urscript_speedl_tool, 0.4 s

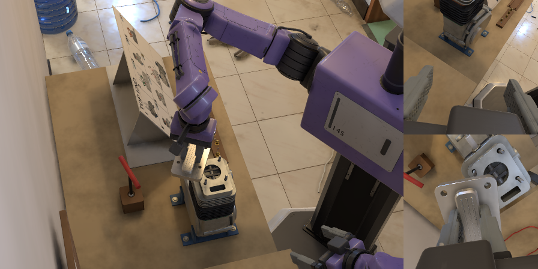R 32 1225 851, 0 100 0, 97 0 -24, 25. L 313 1310 664, -53 59 61, 75 0 66, 94. Base. Camera 1592, 4 80 60, 100 -5 0

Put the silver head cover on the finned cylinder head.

speedl(in_tool([0.023, 0.090, 0.030, 0.01, 0.00, -0.72]), a=5) # right
rq_move(207) # right
speedl(in_tool([0.000, 0.000, 0.000, 0.00, 0.00, 0.00]), a=5) # left
rq_move(0) # left
set_base([0.000, 0.000, 0.000])
